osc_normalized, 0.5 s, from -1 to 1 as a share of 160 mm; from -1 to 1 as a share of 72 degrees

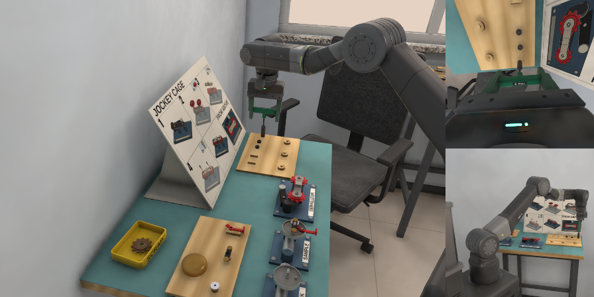R 779 -143 86, -1 0 -100, 89 46 -1, 75. Base. Camera 152 750 635, 57 -63 -53, -74 -68 1

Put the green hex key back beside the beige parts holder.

[0.001, 0.002, 0.000, 0.002, -0.001, 0.004, -0.82, 0.000, 0.000, 0.000]
